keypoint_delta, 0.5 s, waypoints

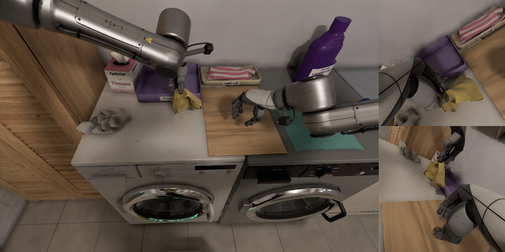R 180 458 430, -12 99 12, -70 -17 69, 29, tips 15 28 134, 25 73 135, 6 73 135, -11 74 131. L -32 395 511, 3 99 -16, 15 -16 -97, 0, tips 18 -44 133, 24 -61 135, 6 -61 135, -11 -56 132. Base. Head 0 49. Camera 549, 0 75 66, 100 0 0

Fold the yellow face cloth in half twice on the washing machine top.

R504499498507500493500501499t500500500i500500500m500501500r500500500 L500505499495503515498501506t501485494i499510496m500506498 B500500500
